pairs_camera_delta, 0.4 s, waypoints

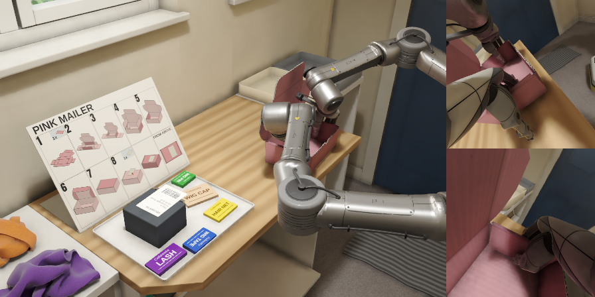R 330 -57 1550, -16 77 62, 55 -45 70, 9, tips 16 37 132, 25 62 135, 6 63 134, -11 63 130. L 209 50 1394, -7 85 52, -58 39 -71, 99, tips 9 7 134, 25 -109 135, 6 -109 135, -11 -109 132. Base. Camera 1591, 0 -85 -52

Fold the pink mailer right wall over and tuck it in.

R: position x=+0 y=+0 z=+3 rotation rx=+0.2 ry=+0.2 rz=-0.1 grip=-9 thumb thumb_x=-2 thumb_y=+26 thumb_z=-10 index index_x=-3 index_y=-21 index_z=-9 middle middle_x=+0 middle_y=-11 middle_z=-5 ring ring_x=+0 ring_y=-2 ring_z=-1 | L: position x=+0 y=+11 z=+4 rotation rx=-2.6 ry=-0.3 rz=+0.9 grip=-2 thumb thumb_x=+0 thumb_y=+0 thumb_z=+0 middle middle_x=+1 middle_y=+3 middle_z=+2 ring ring_x=+0 ring_y=+0 ring_z=+0 | base forward=+0 left=+0 turn_left=+0.0
